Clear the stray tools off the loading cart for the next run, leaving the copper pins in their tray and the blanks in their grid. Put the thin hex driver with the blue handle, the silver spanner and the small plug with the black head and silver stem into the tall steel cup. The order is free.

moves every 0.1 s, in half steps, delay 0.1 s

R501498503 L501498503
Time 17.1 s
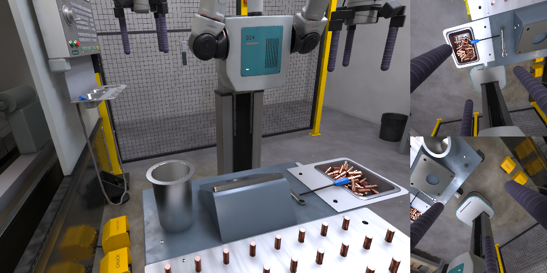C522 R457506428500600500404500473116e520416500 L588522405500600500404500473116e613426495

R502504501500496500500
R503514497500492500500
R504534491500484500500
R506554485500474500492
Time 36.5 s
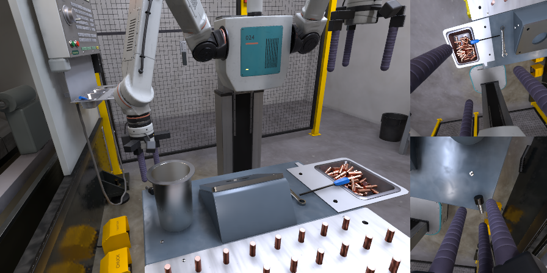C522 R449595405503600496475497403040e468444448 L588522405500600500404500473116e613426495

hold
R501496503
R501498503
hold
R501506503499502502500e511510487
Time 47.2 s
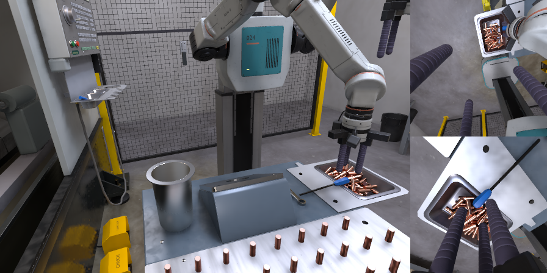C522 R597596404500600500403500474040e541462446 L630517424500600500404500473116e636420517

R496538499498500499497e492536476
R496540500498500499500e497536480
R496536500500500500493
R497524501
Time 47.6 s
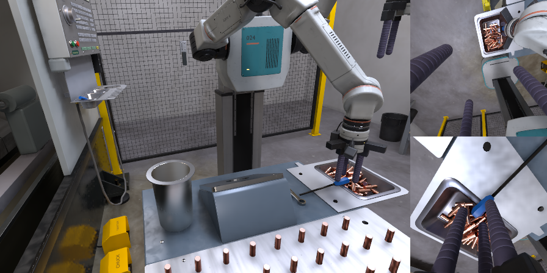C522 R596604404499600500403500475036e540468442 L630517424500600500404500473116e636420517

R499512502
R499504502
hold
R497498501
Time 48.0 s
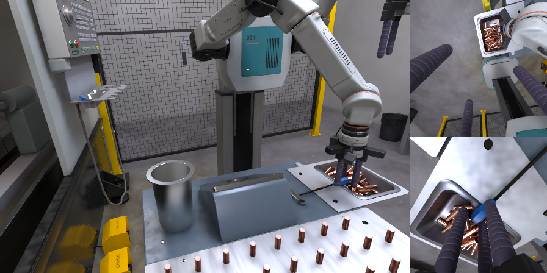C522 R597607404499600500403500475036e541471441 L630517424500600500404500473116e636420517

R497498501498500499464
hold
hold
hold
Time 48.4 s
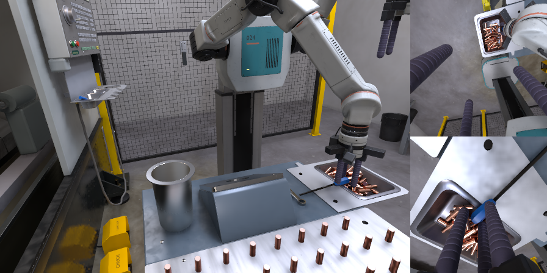C522 R596607404500600499403499475025e541471441 L630517424500600500404500473116e636420517

hold
hold
hold
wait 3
R497484501
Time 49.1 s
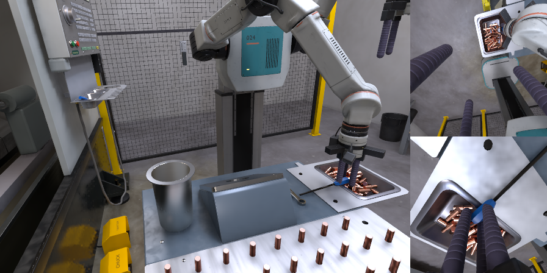C522 R596607404500600499403499475024e541471441 L630517424500600500404500473116e636420517

R496466500503498499500
R493440502509490499500 L497496503
R489418502513482500500
R482400502517474500500
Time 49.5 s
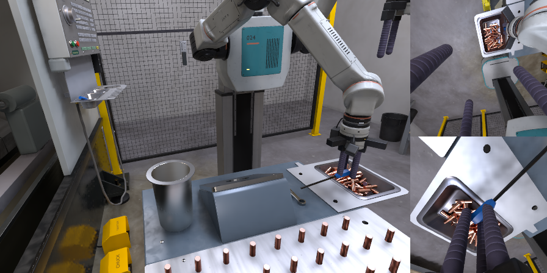C522 R596600404500600502404501472024e537467441 L630517424500600500404500473116e636420517

R476392502524466498500
R468390501529462498500
R458394499530460500500e437504474
R449400500530458500500
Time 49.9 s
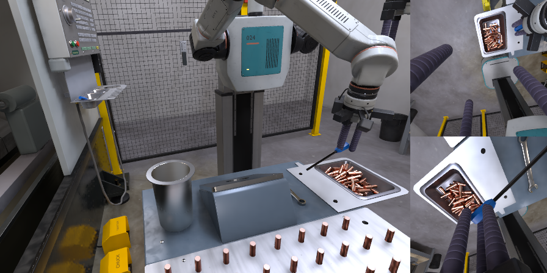C522 R590575404498598520416509447024e524460438 L630517424500600500404500473116e636420517

R439404496530458500500
R431408495530458500500
R424414493532458499500
R416422492532458501500
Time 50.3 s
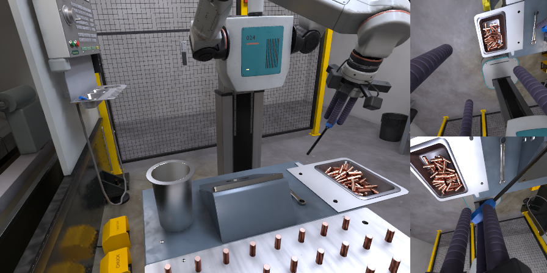C522 R577554403489592538436523427024e512459435 L630517424500600500404500473116e636420517

R410428490530458500500
R404434488530458500500
R398440487530458500500e483514489
R396448487530456500500e486514491
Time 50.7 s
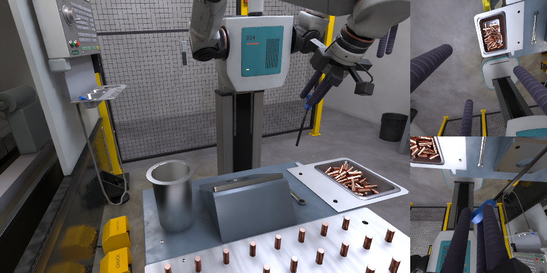C522 R560541400478583551458538418024e505459433 L630517424500600500404500473116e636420517

R393454483530456500500e497506497
R391462483529458502500e517490506
R389466482529458502500e530478518
R387468481528458500500e532478516
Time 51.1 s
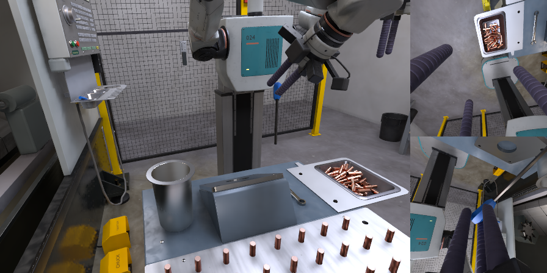C522 R534530395458570558487559420024e502459433 L630517424500600500404500473116e636420517

R386472480528456500500e521484512
R386478480528456500500e506492507
R384482480530458500500e489498500
R384486478528458500500e468504494
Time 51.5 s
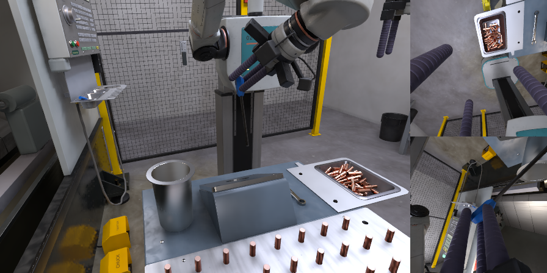C522 R513525391443560556509573432024e504454436 L630517424500600500404500473116e636420517

R385492476528456500500e450508492
R385498476528456500500e437512491
R385500476527458502500e426516492
R387506477525460501500e417524492
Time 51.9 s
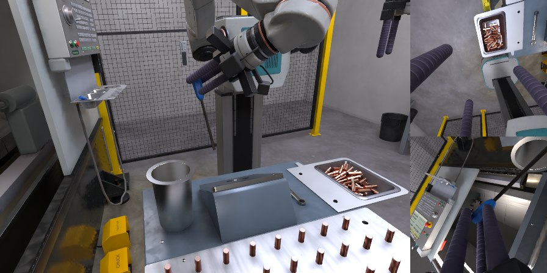C522 R485524384425548546530586459024e492454436 L630517424500600500404500473116e636420517

R393512477526462499500e414530495
R409516481520468499500e426528498
R427518483513478500500e443528498
R452514491508486501500e463524497
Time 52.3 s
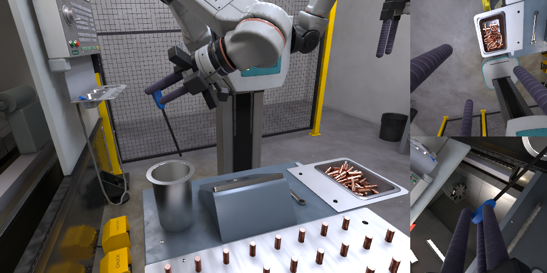C522 R463527379415542533538591482024e474458435 L630517424500600500404500473116e636420517

R474508496e480518497
R489502500e495510496
R497500503500498500500
R501496503
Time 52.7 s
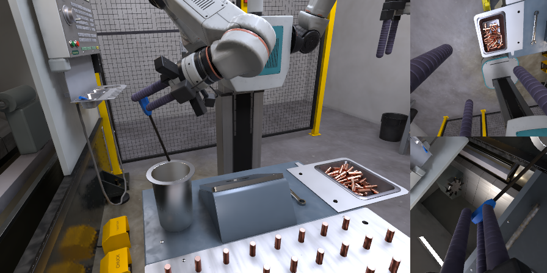C522 R458529377414540530538592486024e468461435 L630517424500600500404500473116e636420517

hold
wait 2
R503498503
R505498504
hold
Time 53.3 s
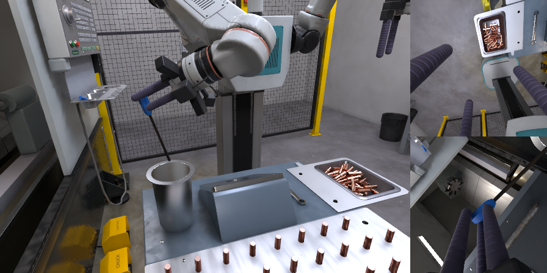C522 R458529377413540530538591487024e468461436 L630517424500600500404500473116e636420517

hold
hold
R501506503
R504520501
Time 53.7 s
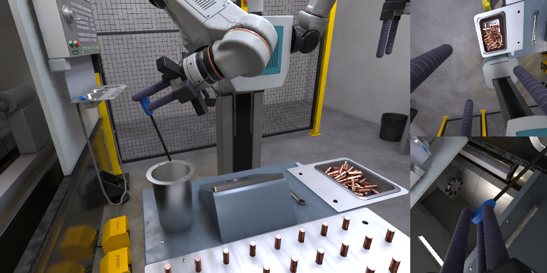C522 R459529378413540530538591487024e468461436 L630517424500600500404500473116e636420517

R508540501e522520482
R511556500e532524478
R514568497500500500500e540532474
R514578497e542538473
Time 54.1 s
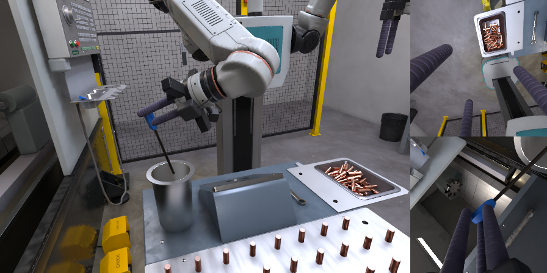C522 R460540377413540530538592487024e472464433 L630517424500600500404500473116e636420517

R514580497e533544474
R513576499e520552475
R511568500e512554479
R509558499e511550483
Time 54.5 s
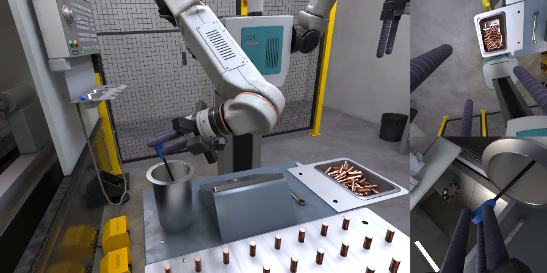C522 R463558376413540530537592487024e479473427 L630517424500600500404500473116e636420517

R509544499
R508532501
R506520502
R502510501500500500515
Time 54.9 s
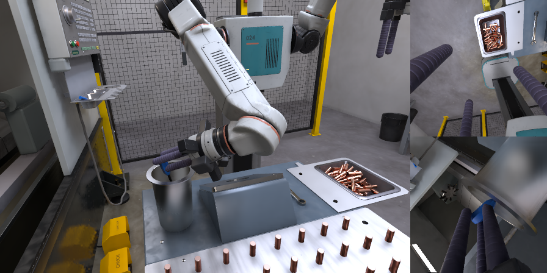C522 R465567375413540530538592487024e481481425 L630517424500600500404500473116e636420517

R501502503500500500514
hold
hold
R499498502
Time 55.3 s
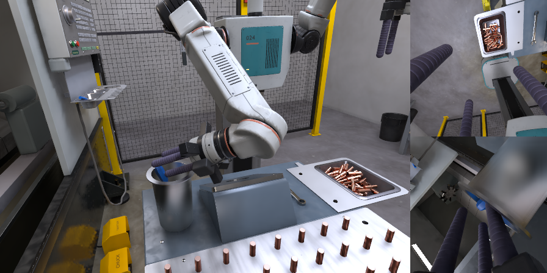C522 R465568375413540530538592487038e481482424 L630517424500600500404500473116e636420517

hold
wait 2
R508490501
R520478499498500499500
R540464502
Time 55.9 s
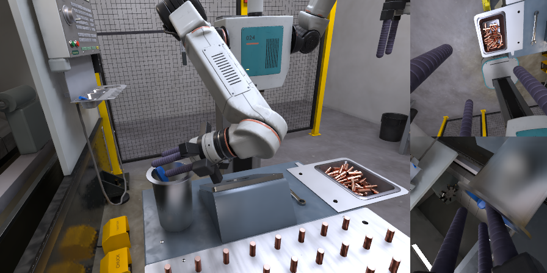C522 R465568375413540530538592487038e482482424 L630517424500600500404500473116e636420517

R557454513497502497500
R576448526490508492500e534454511
R587450541485514488500e528446517
R593458554479520481500
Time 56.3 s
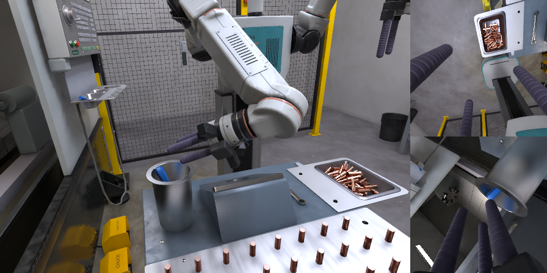C522 R477559378416544530540590483038e488473426 L630517424500600500404500473116e636420517

R598468564475526476505
R601478568474530473500
R601488568472530472503e488454527
R602498568472530472500e478464524
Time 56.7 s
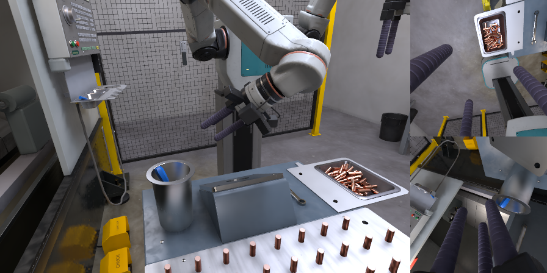C522 R496552389427560533549579463038e489458433 L630517424500600500404500473116e636420517

R602506568472532472500e479470522
R601518566473532470500e478478518
R598532563471530470500e476486512
R593548559470530472500e476496506
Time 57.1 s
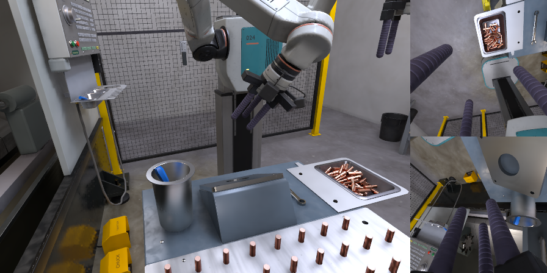C522 R521554405452582531551555434041e485450438 L630517424500600500404500473116e636420517

R585562553471530470503
R574576543473528470500
R560584533472528472500
R547592524474526473500e495522485
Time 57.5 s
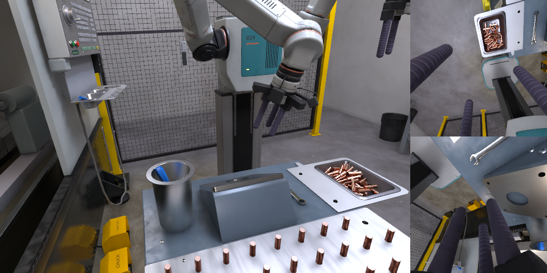C522 R539567417476595519543528415044e481450439 L630517424500600500404500473116e636420517

R537596516476524474500e503528482
R526590512479520477500e513526482
R518576509483514483500e520524482
R511556506489508489500e519520484
